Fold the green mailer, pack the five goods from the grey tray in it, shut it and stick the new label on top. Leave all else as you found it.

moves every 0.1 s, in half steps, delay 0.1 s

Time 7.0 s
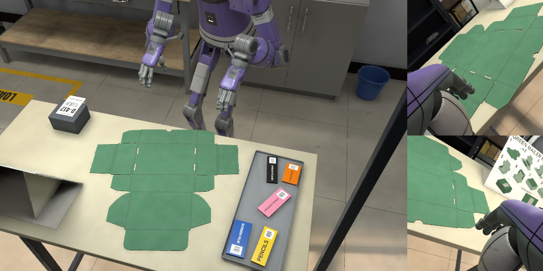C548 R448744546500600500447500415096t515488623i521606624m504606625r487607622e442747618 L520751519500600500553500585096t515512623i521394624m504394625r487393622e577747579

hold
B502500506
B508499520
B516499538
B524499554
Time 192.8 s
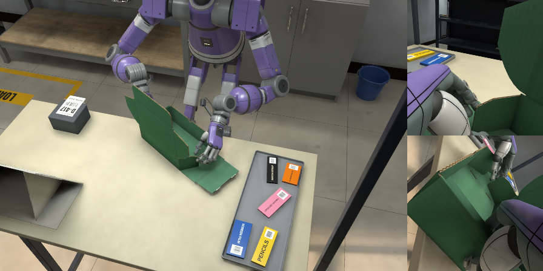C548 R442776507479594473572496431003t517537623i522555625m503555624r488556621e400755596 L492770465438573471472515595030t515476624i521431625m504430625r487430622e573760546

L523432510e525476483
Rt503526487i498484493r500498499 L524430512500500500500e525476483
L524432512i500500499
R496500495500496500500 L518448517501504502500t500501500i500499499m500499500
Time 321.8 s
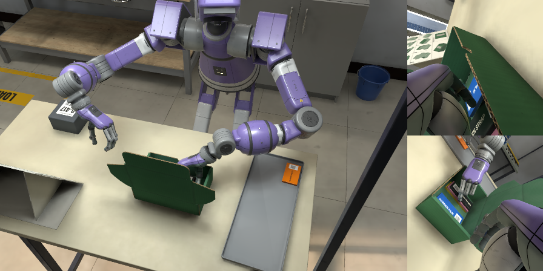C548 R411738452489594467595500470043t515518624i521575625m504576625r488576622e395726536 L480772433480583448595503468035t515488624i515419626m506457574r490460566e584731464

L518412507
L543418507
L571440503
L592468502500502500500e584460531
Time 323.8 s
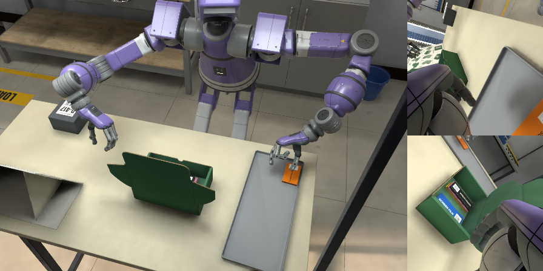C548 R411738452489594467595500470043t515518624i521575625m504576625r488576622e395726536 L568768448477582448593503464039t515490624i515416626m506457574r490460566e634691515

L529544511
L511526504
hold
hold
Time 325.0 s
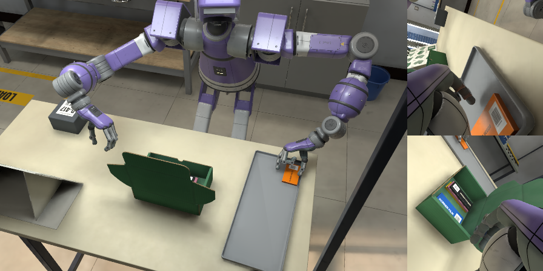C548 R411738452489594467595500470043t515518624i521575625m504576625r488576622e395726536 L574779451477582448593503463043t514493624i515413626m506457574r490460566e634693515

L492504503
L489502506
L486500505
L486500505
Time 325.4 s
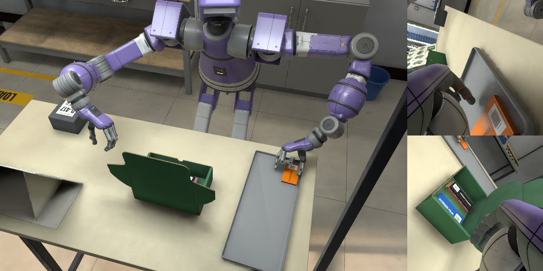C548 R411738452489594467595500470043t515518624i521575625m504576625r488576622e395726536 L573780452477582448593503463045t514495624i515413626m506457574r490460566e634693515

L485500504
L486500505t502499501
L488500504
Lt502498500
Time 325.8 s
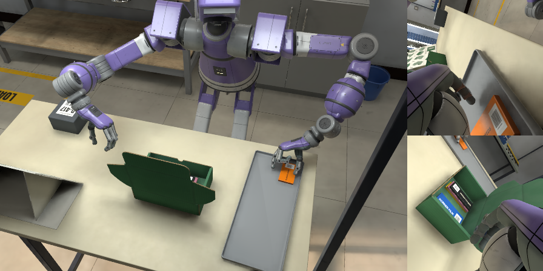C548 R411738452489594467595500470043t515518624i521575625m504576625r488576622e395726536 L570780453477582448593502463046t514496625i515413626m506457574r490460566e634694515

hold
Lt502497500
hold
Lt502498500
hold
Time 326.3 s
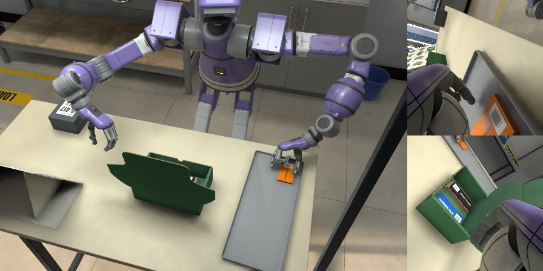C548 R411738452489594467595500470043t515518624i521575625m504576625r488576622e395726536 L569780453477582448593502463044t515494624i515413626m506457574r490460566e634694514

L500498497
L504494495t502499500
L510496490500498500500
L513500487t500501500
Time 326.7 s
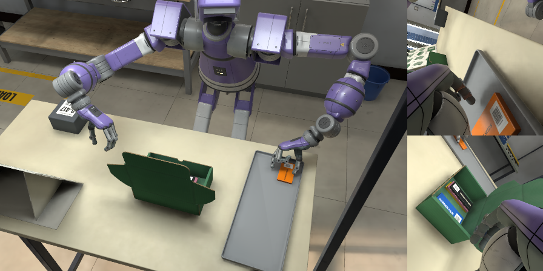C548 R411738452489594467595500470043t515518624i521575625m504576625r488576622e395726536 L570779452478582448593502464043t517493624i515413626m506457574r490460566e634693515

L511508491t499501500
L505512496
L502514499t499501500
L502514499
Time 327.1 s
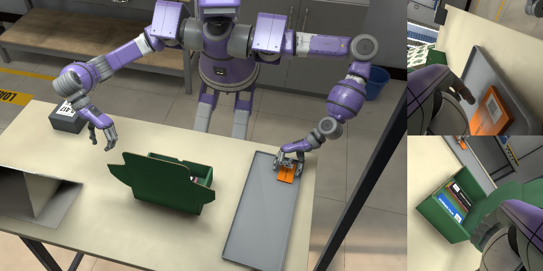C548 R411738452489594467595500470043t515518624i521575625m504576625r488576622e395726536 L572781451478582448593503464044t516493624i515413626m506457574r490460566e634694514

hold
hold
hold
Lt502497500i500501499
Lt502496500i500504500
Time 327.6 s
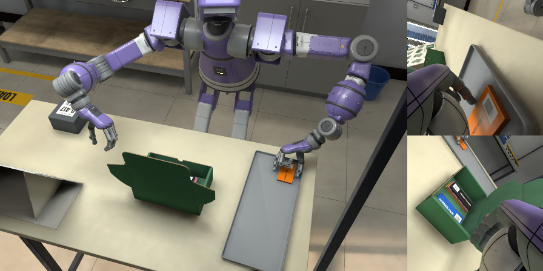C548 R411738452489594467595500470043t515518624i521575625m504576625r488576622e395726536 L572782451478582447593502464044t513494624i515413626m506457574r490460566e634695513

L499502498t502498500i500501500
Lt502493500i500506500m500500499r500500499
Lt502489500i500508500m500500497r500500497
Li500508500
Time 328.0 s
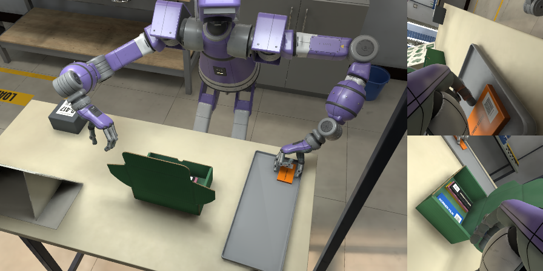C548 R411738452489594467595500470043t515518624i521575625m504576625r488576622e395726536 L572782451478582447593502464039t513491624i515418625m506457573r490460565e634695513

Lt503490500i501507500m500500497r500500497
Lt503490499i501508499m500500497r500500497
L498500501m500500497
Lt502490499i500508499m500500497r500500497
Lm500500497
Lm500500497r500499497
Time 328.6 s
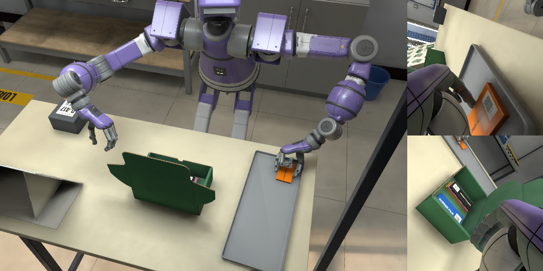C548 R411738452489594467595500470043t515518624i521575625m504576625r488576622e395726536 L572782451478582448593502464032t513486624i515421625m506456567r490460559e634695513

hold
Lm500499497r500499498
hold
L500500500
L500496500m500499499r500498499
L500492500
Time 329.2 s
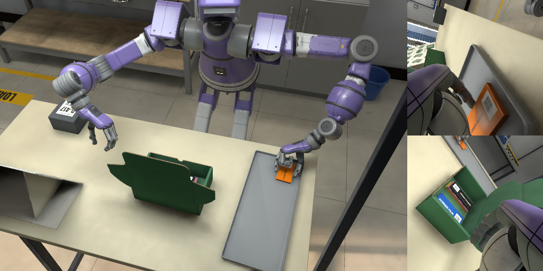C548 R411738452489594467595500470043t515518624i521575625m504576625r488576622e395726536 L572781451478582448593502464033t513486624i515421625m506455563r490458556e634695513

L500488500
L502484499
L502482499
L500480500
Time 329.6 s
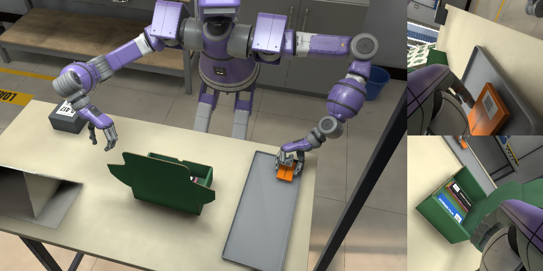C548 R411738452489594467595500470043t515518624i521575625m504576625r488576622e395726536 L572779451478582448593502464033t514486624i515421625m506455562r490457556e634694514

L500480500
L499482498t500491499
L499488498
L500496500
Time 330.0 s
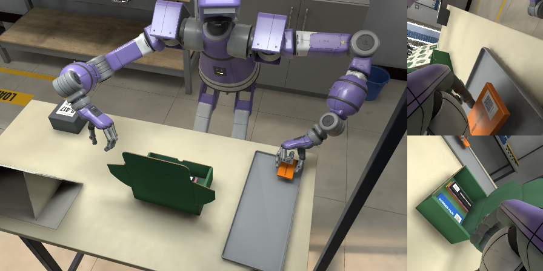C548 R411738452489594467595500470043t515518624i521575625m504576625r488576622e395726536 L572775451478582448593502464033t514486624i515421625m506455562r490457556e634692516

hold
hold
L488484494
L474464490
L454448483
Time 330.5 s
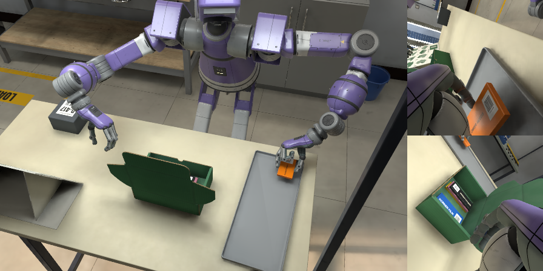C548 R411738452489594467595500470043t515518624i521575625m504576625r488576622e395726536 L571774451478582448593502464033t514486624i515421625m506455562r490457556e634692516

L438442479t499491499i502509499
L423450476500498500500
L416464474
L410474471501498502500
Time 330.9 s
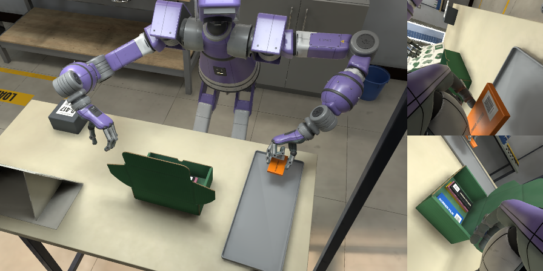C548 R411738452489594467595500470043t515518624i521575625m504576625r488576622e395726536 L559763446478582448593502465033t513486624i516421625m506455562r490457556e634692512

L407480471501498502500
L408484473
L406488474500498500500e464552427
L408490475
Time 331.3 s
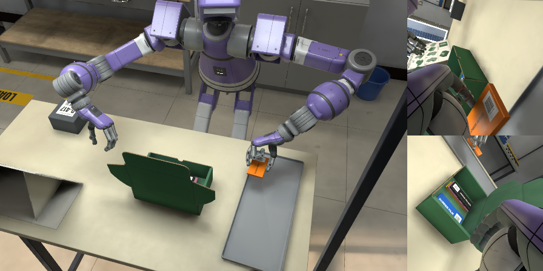C548 R411738452489594467595500470043t515518624i521575625m504576625r488576622e395726536 L540759441479583448594503465033t512486624i516421625m506455562r490457556e629703499

L406490477500498500500t502491499i500508499
L403494479
L403492479500498503500
L404494484
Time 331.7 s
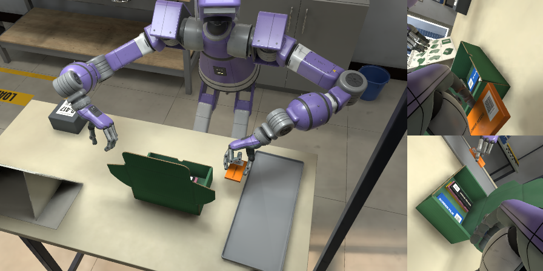C548 R411738452489594467595500470043t515518624i521575625m504576625r488576622e395726536 L521757436479583448594502466033t513486624i516421625m506455562r490457556e618713484

L405494488500498500500
L403498492500498500500
L404500496
L403500502
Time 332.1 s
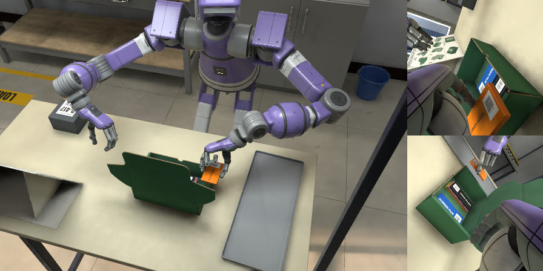C548 R411738452489594467595500470043t515518624i521575625m504576625r488576622e395726536 L498756433480583448595503468033t513486624i516421625m506455562r490457556e598722468

L402500508
L405500511e413514466
L404502514e411512470
L404506516e410514479
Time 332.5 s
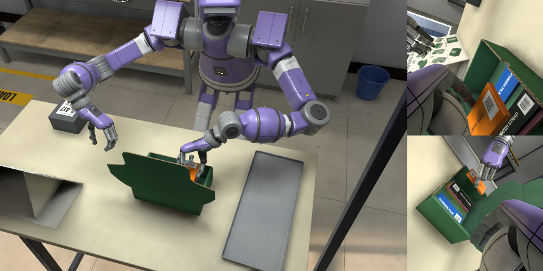C548 R411738452489594467595500470043t515518624i521575625m504576625r488576622e395726536 L481756434480583448595503468033t513486624i516421625m506455562r490457556e585725462

L407516517e412518487
L423538514
L446558509
L470560503
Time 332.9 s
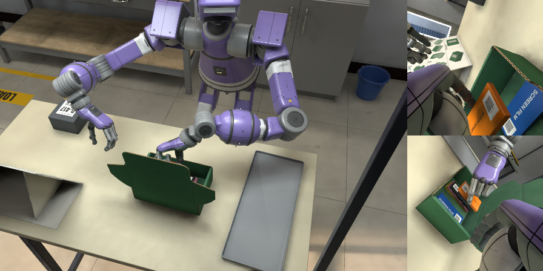C548 R411738452489594467595500470043t515518624i521575625m504576625r488576622e395726536 L462760437480583448595503468033t513486624i516421625m506455562r490457556e567728459

L487548500
L499528498
hold
hold
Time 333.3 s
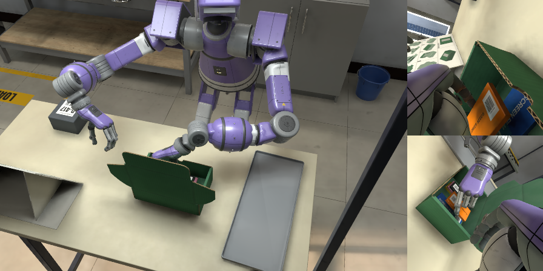C548 R411738452489594467595500470043t515518624i521575625m504576625r488576622e395726536 L458770437479583448595503468033t513486624i516421625m506455562r490457556e564734461

hold
L501510502500498500500
L501520502
L501532502
L500536500
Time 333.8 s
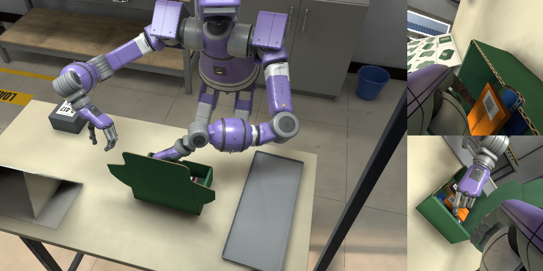C548 R411738452489594467595500470043t515518624i521575625m504576625r488576622e395726536 L458772437480583448595503469033t513486624i516421625m506455562r490457556e564735462

L500534500
L500524500
L502516499
L500508500
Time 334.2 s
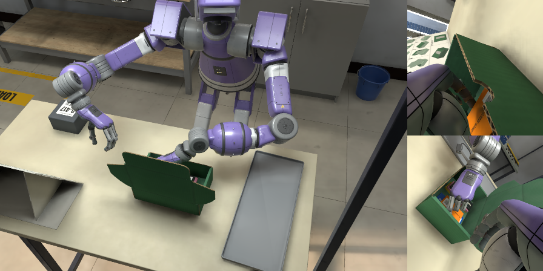C548 R411738452489594467595500470043t515518624i521575625m504576625r488576622e395726536 L459779437480583448595503469033t513486624i516421625m506455562r490457556e564738464

L500504500
L500502500
hold
hold
hold
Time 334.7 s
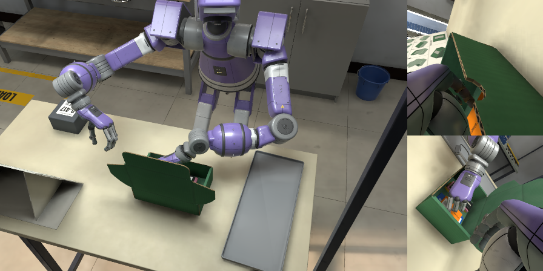C548 R411738452489594467595500470043t515518624i521575625m504576625r488576622e395726536 L459780437480583448595503469033t513486624i516421625m506455562r490457556e564738464

Lt501494500i500507500
Lt500498500i500502500
Lt500501500i500499500
Lt500501500i500499500
Lt500502500i500498500
Lt500502500i500498500
Lt501506500i500495500m500501502r500501502
Lm500501505r500501505
Lt502504500m500501506r500501505
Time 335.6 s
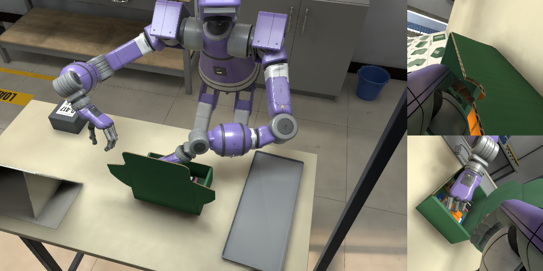C548 R411738452489594467595500470043t515518624i521575625m504576625r488576622e395726536 L459780437480583448595503469041t513491624i515415625m506455564r490457557e564738464

Lm500500506r500501505
Lm500500506r500501505
Lm500501505r500501504
Lr500501503
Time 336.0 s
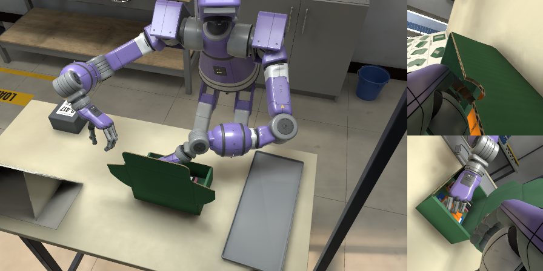C548 R411738452489594467595500470043t515518624i521575625m504576625r488576622e395726536 L459780437480583448595503469044t515494624i515414625m506456572r490459564e564738464

Lm500500502
hold
L500496500
L501480502
L502460503
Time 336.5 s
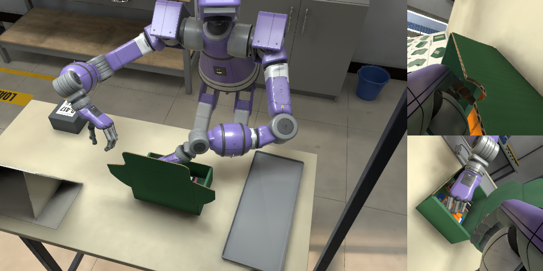C548 R411738452489594467595500470043t515518624i521575625m504576625r488576622e395726536 L459779437480583448595503469044t515494624i515414625m506456574r490460566e564738464

L505440506
L508424507
L515416506502500499500
L522416503e516450478
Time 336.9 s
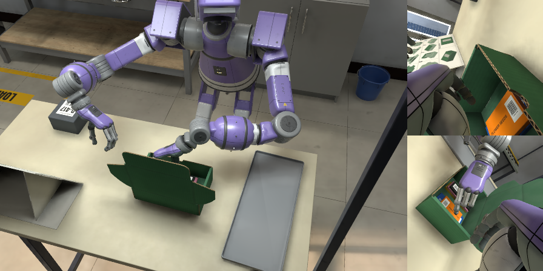C548 R411738452489594467595500470043t515518624i521575625m504576625r488576622e395726536 L460766438480583448595503469044t515494624i515414625m506456574r490460566e565734462

L536424497505500496500e527450482
L549436492506500495500e537456489
L559444487506500495500
L563452487506498495500
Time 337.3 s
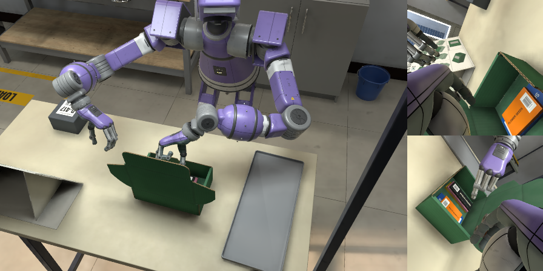C548 R411738452489594467595500470043t515518624i521575625m504576625r488576622e395726536 L470750437482585450595502469044t515494624i515414625m506456574r490460566e573723458

L551462488508498497500
L537476492
L519488495503500498500
hold
